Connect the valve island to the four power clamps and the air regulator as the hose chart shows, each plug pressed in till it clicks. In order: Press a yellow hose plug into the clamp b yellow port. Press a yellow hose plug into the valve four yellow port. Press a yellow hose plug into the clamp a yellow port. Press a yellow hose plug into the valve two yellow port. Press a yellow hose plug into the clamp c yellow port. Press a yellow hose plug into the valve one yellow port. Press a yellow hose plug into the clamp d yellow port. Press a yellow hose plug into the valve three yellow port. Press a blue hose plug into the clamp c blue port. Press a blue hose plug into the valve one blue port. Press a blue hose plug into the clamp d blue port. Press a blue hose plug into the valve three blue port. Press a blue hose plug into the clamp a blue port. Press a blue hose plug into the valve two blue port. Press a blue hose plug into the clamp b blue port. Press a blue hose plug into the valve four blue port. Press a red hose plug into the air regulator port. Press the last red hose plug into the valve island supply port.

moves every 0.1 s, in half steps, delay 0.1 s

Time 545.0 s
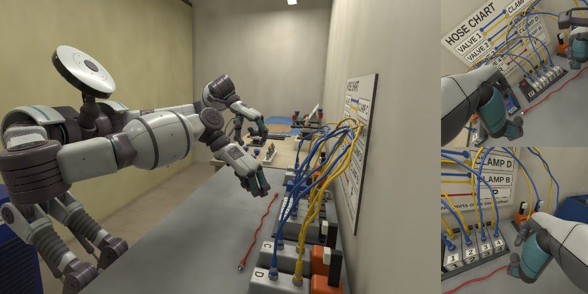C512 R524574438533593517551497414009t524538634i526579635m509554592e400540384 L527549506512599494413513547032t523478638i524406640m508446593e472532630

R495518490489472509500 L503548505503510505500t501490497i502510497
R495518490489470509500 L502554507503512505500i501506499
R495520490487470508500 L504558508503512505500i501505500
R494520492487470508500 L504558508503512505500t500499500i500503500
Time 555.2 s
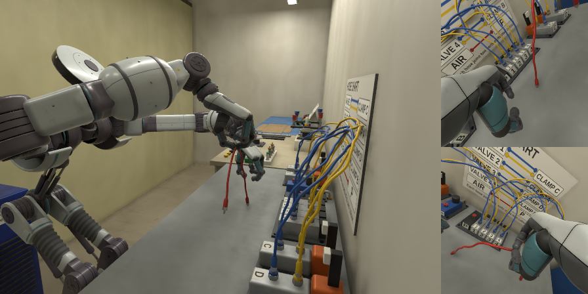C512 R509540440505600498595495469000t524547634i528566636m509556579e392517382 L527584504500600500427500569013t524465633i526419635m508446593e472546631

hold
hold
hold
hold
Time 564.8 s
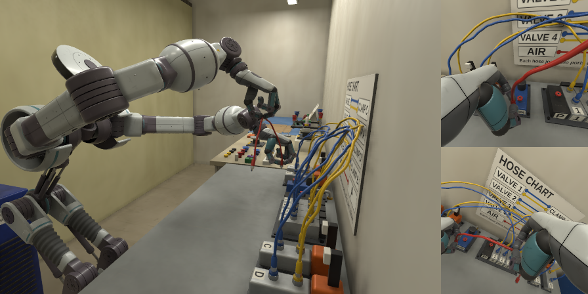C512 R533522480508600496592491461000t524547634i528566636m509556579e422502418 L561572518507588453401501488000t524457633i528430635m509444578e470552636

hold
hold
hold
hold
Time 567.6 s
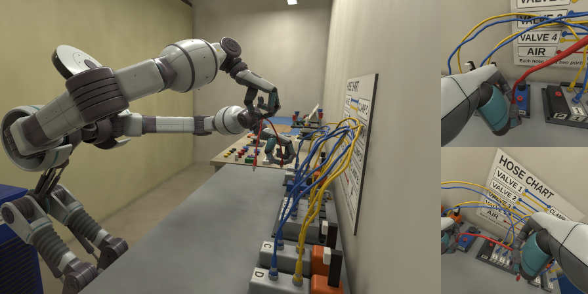C512 R533522480508600496592491461000t524547634i528566636m509556579e422502418 L561572518507588453401501488000t526458633i527431635m509444578e470552636

Lt500493498i501507497
Lt500496499i501504498
hold
hold
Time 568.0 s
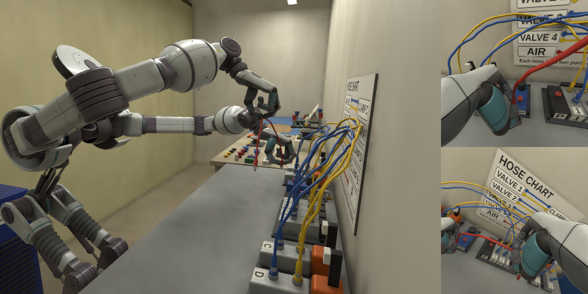C512 R533522480508600496592491461000t524547634i528566636m509556579e422502418 L561572518507588453401501488000t525458633i527430635m509444578e470552636

Li501505497
hold
R503502499 L503502499
R511508493 L515504494
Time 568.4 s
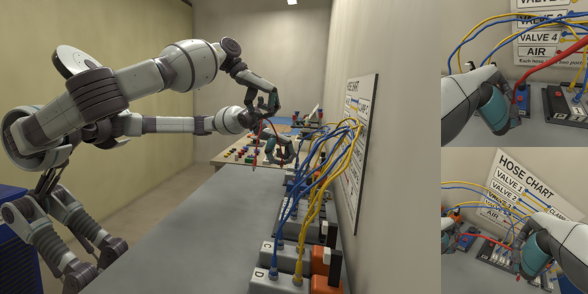C512 R534522479508600496592491461000t524547634i528566636m509556579e422502418 L562573518507588453401501488000t525458634i527430635m509444578e470552635

R522516486 L528508486
R530522479 L541512480502500501500
R535526476 L546514475
R532524479 L543514479
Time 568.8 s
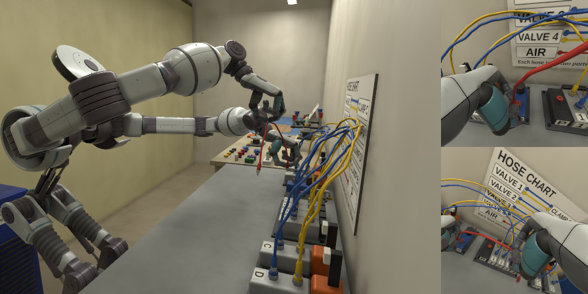C512 R540527475507600496592492461000t524547634i528566636m509556579e424505418 L571575513506589454401501489000t525458634i527430635m509444578e473553628

R525518483 L535516484t500494498i501506497e512500470
R516512489 L519516494t500493497i501507496
R511508491 L507516498t501491496i502508495
R508506494 L500514500t501493497i501507496
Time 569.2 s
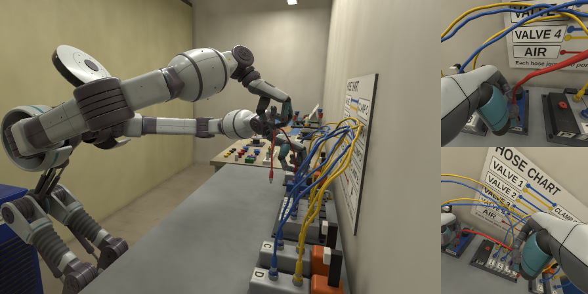C512 R544530473507600496592492461000t524547634i528566636m509556579e426508419 L574579512506589454401501489000t525458633i527430635m509444578e474553624

R508504496 L500512500t501496499i501504498
R506504496e501496503 L500510500
R506502496e499494502 L500508500
R505502497 L499506502502500501500
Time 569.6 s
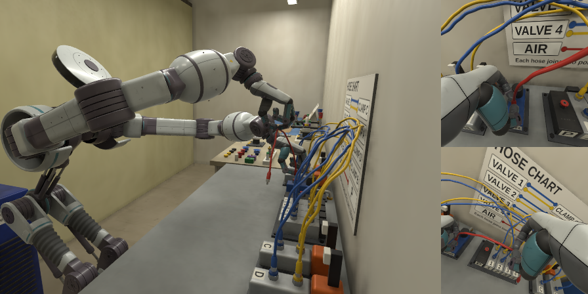C512 R545531472508600496592492461000t524547634i528566636m509556579e426507419 L574581512506589454401501488000t525458634i528430635m509444578e474555624

R503502497 L499506502t500495498i501505498
hold
Lt500494497i501506497
Lt500492497i501507497
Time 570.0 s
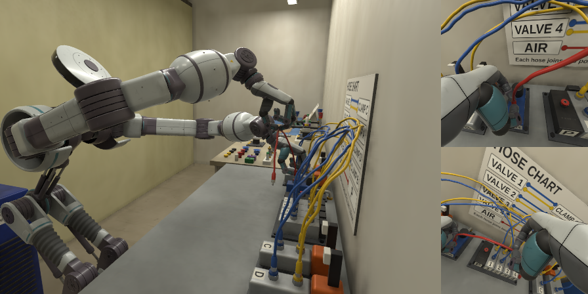C512 R546531471508600496592491461000t524547634i528566636m509556579e426508419 L574581512506589455401501488000t525458634i528431635m509444578e474555624

Lt500491496i501508496
Lt501490496i501509495
Lt501490495i501510494
Li502510495
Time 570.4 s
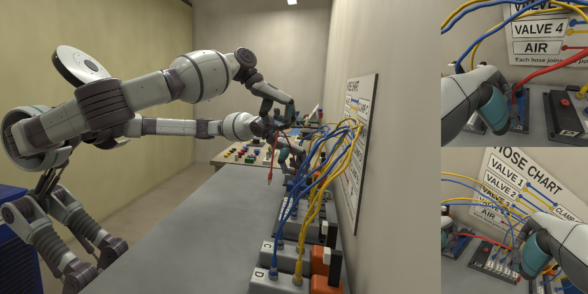C512 R546531471508600496592491461000t524547634i528566636m509556579e426508419 L574581512506589455401501488000t525458633i527430635m509444578e474555624

hold
hold
hold
hold
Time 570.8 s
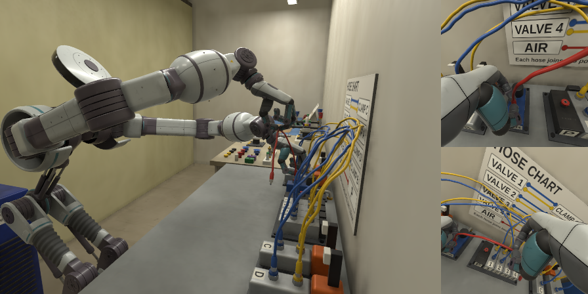C512 R546531471508600496592491461000t524547634i528566636m509556579e426508419 L574581512506589455401501488000t525457633i528430635m509444578e474555624

hold
hold
hold
hold
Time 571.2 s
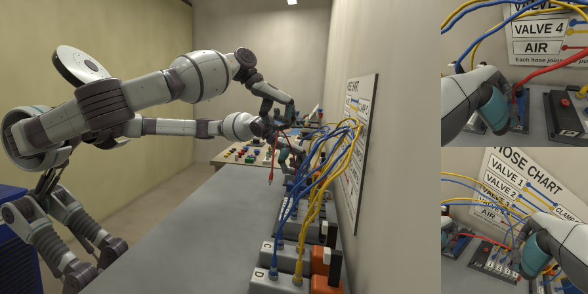C512 R546531471508600496592491461000t524547634i528566636m509556579e426508419 L574581512506589455401501488000t525457633i528430635m509444578e474555624

hold
hold
hold
hold
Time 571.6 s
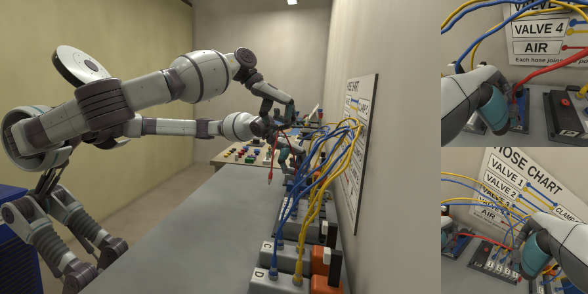C512 R546531471508600496592491461000t524547634i528566636m509556579e426508419 L574581512506589455401501488000t525457633i528430635m509444578e474555624

hold
hold
hold
hold
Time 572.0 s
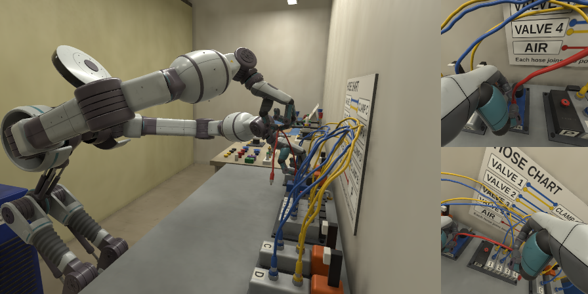C512 R546531471508600496592491461000t524547634i528566636m509556579e426508419 L574581512506589455401501488000t525457633i528430635m509444578e474555624

hold
L500506500t501488495i502512494
L500510500t501487494i502513493
L500516500
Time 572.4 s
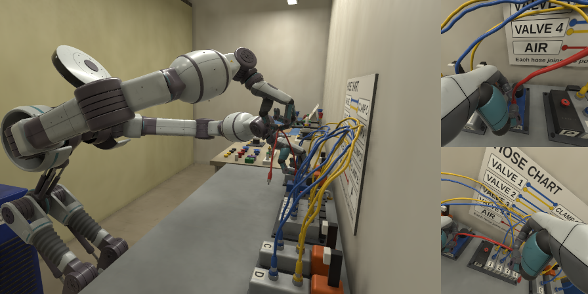C512 R546531471508600496592491461000t524547634i528566636m509556579e426508419 L574581512506589455401501488000t525457633i529431635m509444578e474555624

L500522500
R502502501 L500526500
L500528500
L501528498
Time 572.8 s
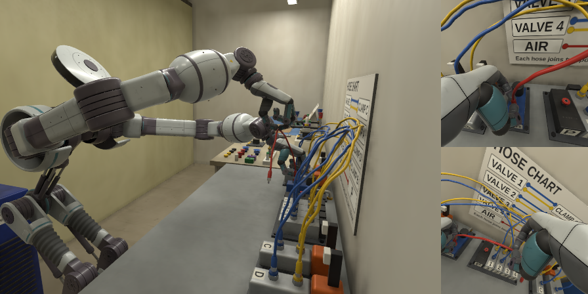C512 R545531472508600496592491461000t524547634i528566636m509556579e426508419 L574583512507589454401502488000t525457632i528430635m509444578e474556624

L501526498
hold
hold
hold
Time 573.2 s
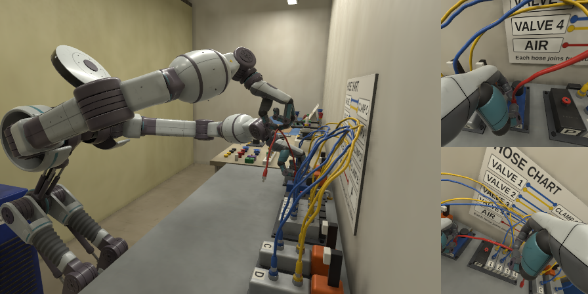C512 R545531472508600496592491461000t524547634i528566636m509556579e426508419 L574583512507589454401502488000t526457632i528430635m509444578e474556624

hold
hold
hold
hold
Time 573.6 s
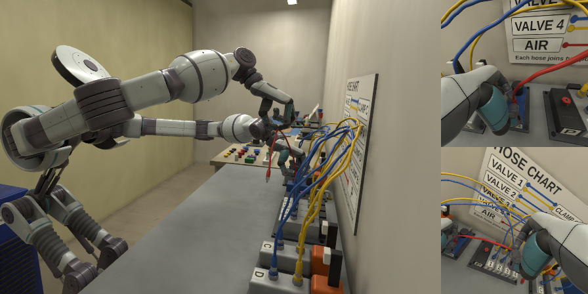C512 R545531472508600496592491461000t524547634i528566636m509556579e426508419 L574583512507589455401502488000t526457632i528430635m509444578e474556624

hold
L501516498
L501508498
L501502498
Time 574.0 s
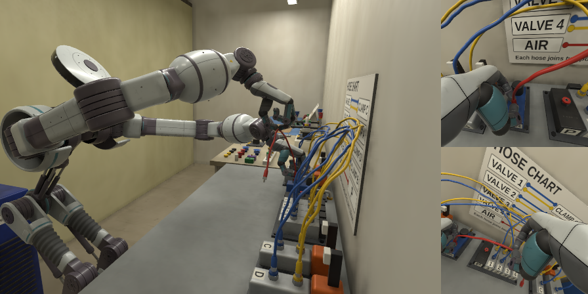C512 R546531472508600496592491461000t524547634i528566636m509556579e426508419 L574583512506589455401501488000t525457632i528430635m509444578e474556624

L500498500e499492504
L500496500
Lt501488494i502512493
Lt501490495i502510494
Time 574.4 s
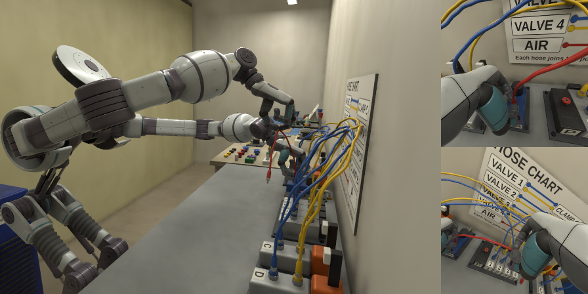C512 R546531471508600496592491461000t524547634i528566636m509556579e426508419 L574583512506589455401501488000t525457633i528430635m509444578e474555624

Lt501489495i502511494
Lt501487494i502512493
Lt501486493i502513492
Lt501485493i502514492
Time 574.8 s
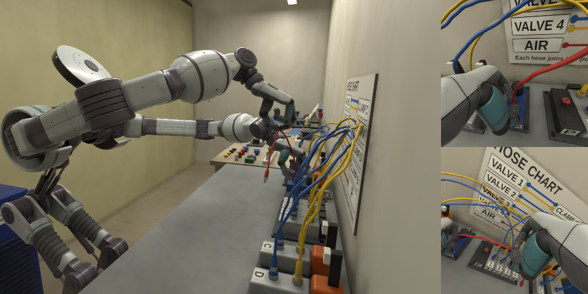C512 R546531471508600496592491461000t524547634i528566636m509556579e426508419 L574583512506589455401501488000t525457633i528430635m509444578e474555624

hold
L500498500
hold
Lt502489495i502511494
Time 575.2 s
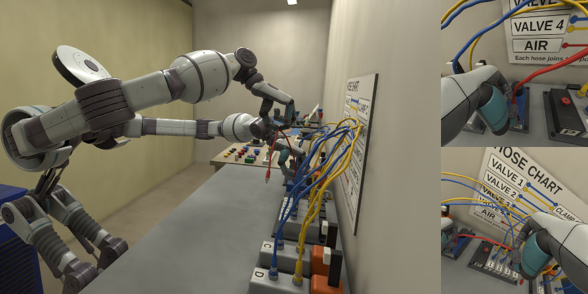C512 R546531471508600496592491461000t524547634i528566636m509556579e426508419 L574583512506589455401501488000t524457633i527430636m509444578e474555624

L500494500t501494497i501506497
L499484496t500499500i500501500
L498468489t500501500i500499500
L496450480
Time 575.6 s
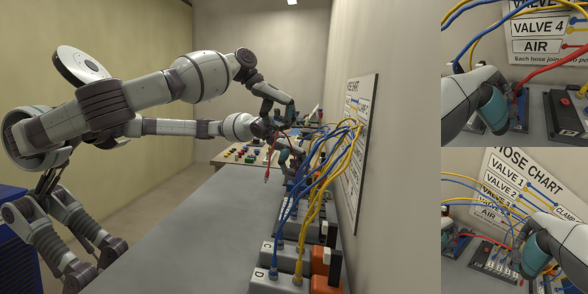C512 R546531472508600496592491461000t524547634i528566636m509556579e426508419 L574580511506589455401501488000t523458634i527430636m509444578e475554623

L496446473t501501499i500499499
L498458476t500503500i499495500m500501504
L501474484t500505500i499493500m500502508e504484487
Lt500503500m500501511e501486496
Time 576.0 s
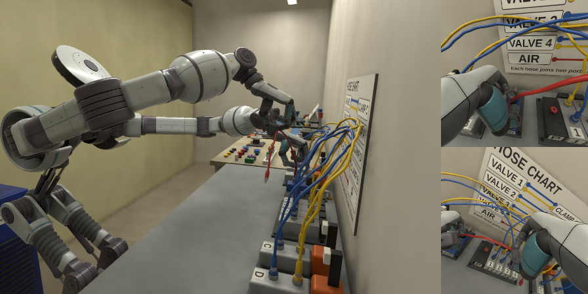C512 R546531471508600496592491461000t524547634i528566636m509556579e426508419 L574571506506589455401501488004t524460633i527425636m509446582e477550619

Lt500501500
Lm500499506
L500498500m499500504
hold
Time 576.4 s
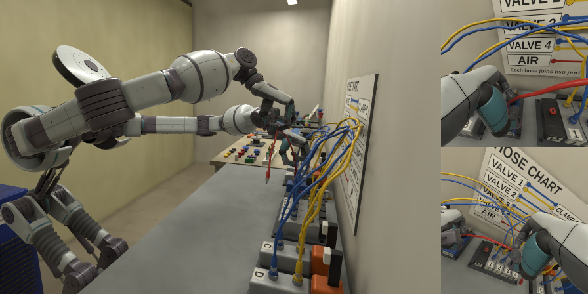C512 R546531471508600496592491461000t524547634i528566636m509556579e426508419 L574570506506589455401501488007t524461633i526422636m509446592e477549619

hold
hold
L500498500
hold
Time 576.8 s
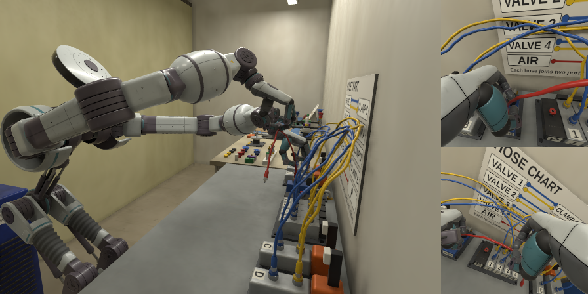C512 R546531471508600496592491461000t524547634i528566636m509556579e426508419 L574570506506589455401501488007t524461633i526422636m508446593e477549619

hold
hold
hold
hold
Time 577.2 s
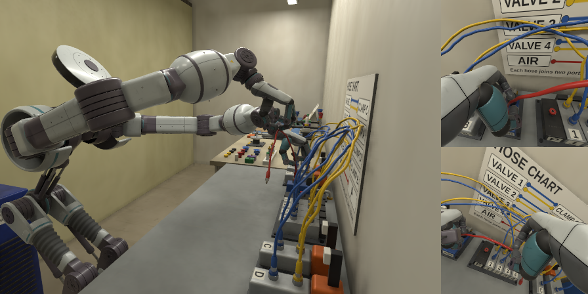C512 R546531471508600496592491461000t524547634i528566636m509556579e426508419 L574570506506589455401501488007t524461633i526422636m508446593e477549619

hold
hold
R496506499 Lt500498500i500503499
R494516498t501508496i501492496 Lt501495500i501505500
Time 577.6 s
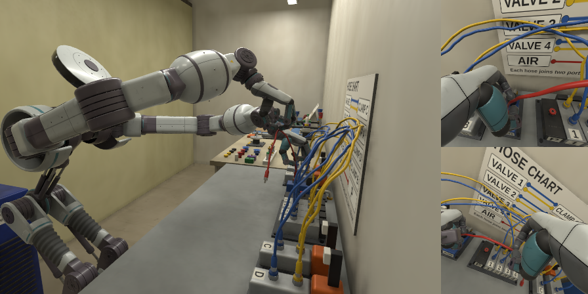C512 R545532471508600496592491461000t524547634i528566636m509556579e426508419 L574570506506589455401501488005t524460633i526423635m508446593e477549619

R491528497 Lt500495500
R487538496502502501500t501507496i501493496 Li501505500
R481552494 Lt500497500i501505500
R480562491e484526467 Li500505500
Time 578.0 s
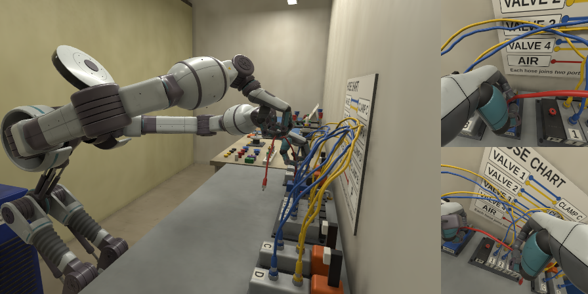C512 R543540471508600497591492460000t524547634i528566636m509556579e424512414 L574570506506589455401501488000t524456633i527429636m508446593e477549619

R476572490e482530465 L498498499t500497500i500505500
R473576493e482536465 Lt500497500i500504500
R473576491e487536470 L497498501t500496500
R477564492e486530472 L497498501t500496500i500502500
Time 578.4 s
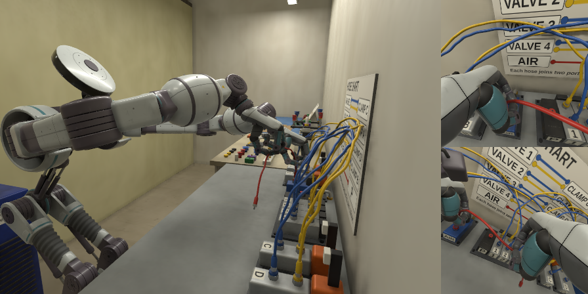C512 R536558468508600497591491460000t524547634i528566636m509556579e421520407 L573570506506589455401501488000t524452633i528434636m508446593e477549619

R483550494e490522480 L497492501t500496500e500498500
R486538497 Lt500499499i500503498e500494500
R492520499 L497498501t500497498i501506497m501500497
Lt501495497i502507496m501501496
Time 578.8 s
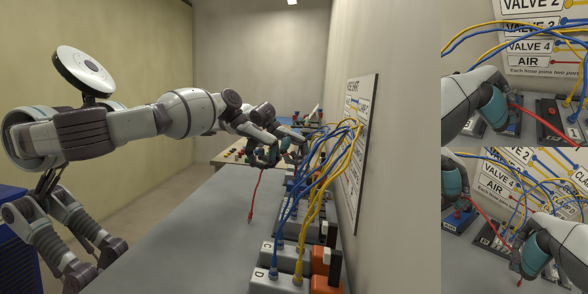C512 R534564468508600497591492460000t524547634i528566636m509556579e419523404 L573569506506589455401501488000t524451633i528435636m508446592e477548619

hold
Lm500500496
R500500500 Lm500500496
Lm500500496
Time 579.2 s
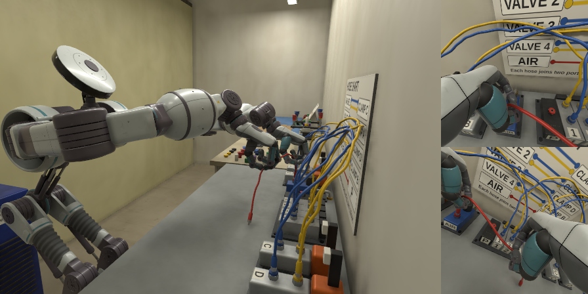C512 R534564468507600497591492460000t524547634i528566636m509556579e419523404 L573569506506589455401501488000t524451633i529436635m509447587e477548619

Lm500500496
Lm500500496
Lm500500496
Lm500499497
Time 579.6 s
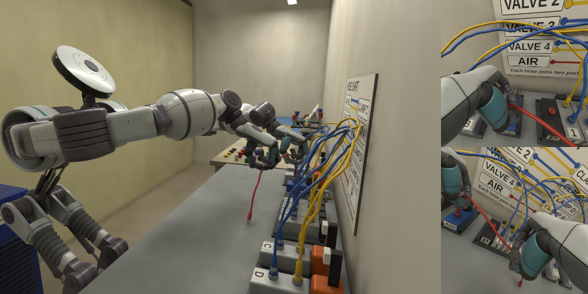C512 R534564468507600497591492460000t524547634i528566636m509556579e419523404 L573569506506589455401501488000t524451633i529436635m509447581e477548619

Lm500499498
R499492496t501504497i501496497m500499502 L496494499503500499500m500498498
R496480488t500497499i499505499m500499507 L491488497505504497500
R484474480500494500500t500490499i498514499m500499513 L485480495509506497500
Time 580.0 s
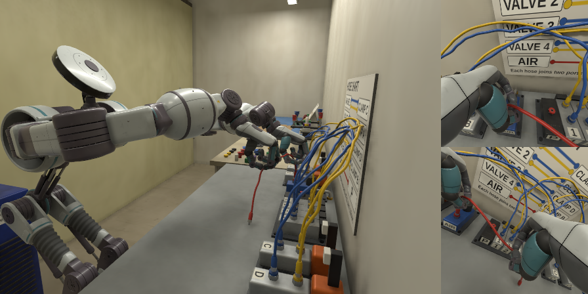C512 R534563467507600497591492460000t524546634i528566635m509555581e418523403 L572568506506590456401502490000t524451633i529436635m509445579e477548619

R469480473501486503500t500488500i498516500 L479476495512508496500
R455490470501478503500m499500507 L471470492514510496500
R446502471501472504500t500496500i499504500m499500503e446510446 L466466489518512496500
R440512471502468507500i500501500e441514444 L458462486522514492500
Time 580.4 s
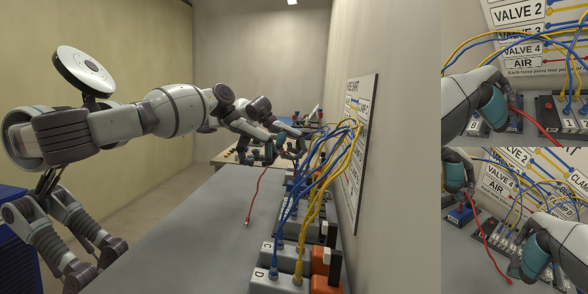C512 R525560461506600498597493475013t524535633i526582635m508554592e409524394 L566562505507594466400506497000t524451633i529436635m509445579e477543619

R436516472502464507500m500500501e435520442 L449464487523516493500
R434520471502462507500e436522447 L448466487525516494500
R433528473504462508500e436524451 L448470487525516494500
R449544481504470508500 L452474486523514493500
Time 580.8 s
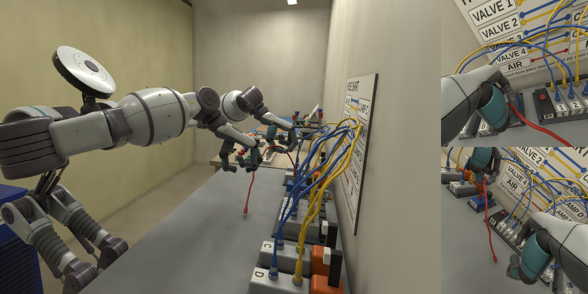C512 R509566454502600499600498505013t524535633i526582635m508554593e395528382 L554554502510598484401512512000t524451633i529436635m509445579e477536617

R469568492503482505500 L457478490519512494500
R489574502501490503500 L465484492516510497500
R500564506 L472488495513510498500
R502546507 L479490493511508498500
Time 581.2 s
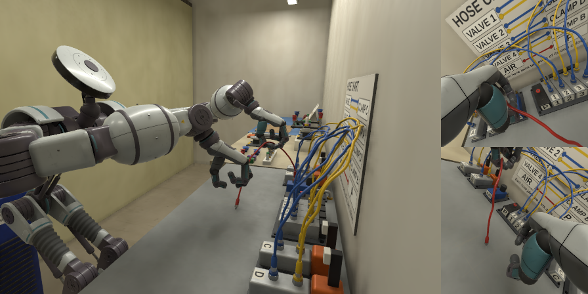C512 R507579455500600500599500511013t524535633i526582635m508554593e392536379 L548551501513599493403514520000t524451633i529436635m509445579e477532616

R501532504e502510501 L485492495507504498500
R499518502e500502500 L491494497504502499500
hold
L498498499
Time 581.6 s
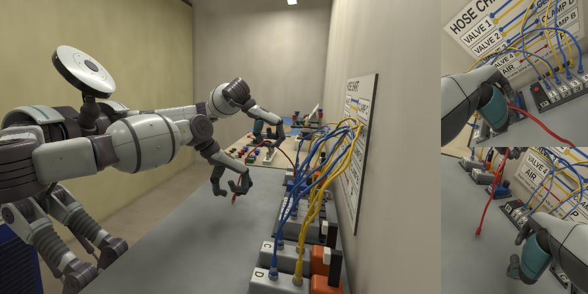C512 R507584455500600500599500511013t524535633i526582635m508554593e392538379 L545550501514599497404514523000t524451633i529436635m509445579e477531615

hold
R499500502
R500504506502506501500
R501508515504514501500
R502512526507522504500
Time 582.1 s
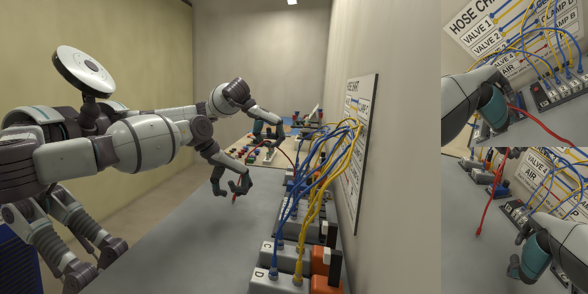C512 R507584456500600501600500508013t524535633i526582635m508554593e393538380 L545550501513599497404514523000t524451633i529436635m509445579e477531615

R501516534509528505500
R502518539509532503500
R501518540509534503500e531502521
R501520540509536503500e534504524
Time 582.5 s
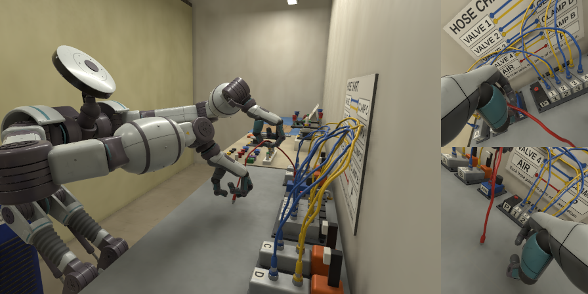C512 R507588464498600509599503486013t524535633i526582635m508554593e399539384 L545550501513599497404514523000t524451633i529436635m509445579e477531615

R502520543509536503500e537508527
R501520542511536504500e537506529
R501520540511534506500
R505524542507530504500
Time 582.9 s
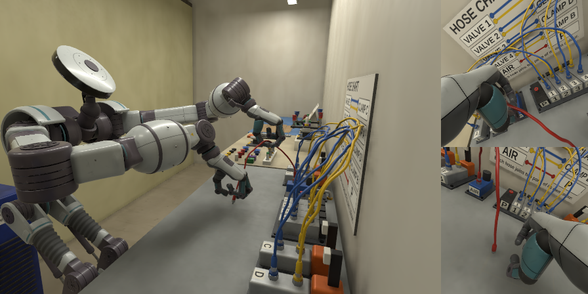C512 R508593475498598519590510458013t524535633i526582635m508554593e407541390 L545550501513599497404514523000t524451633i529436635m509445579e477530615

R510528546506524502500
R512524540504514501500
R511520529
R507512517
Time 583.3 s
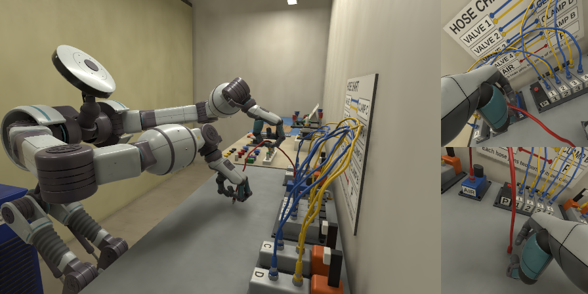C512 R510597482499597522584513448013t524535633i526582635m508554593e414545396 L545550501513599497404514523000t524451633i529436635m509445579e477530615

hold
hold
hold
hold
R504498499t500502500i500498500
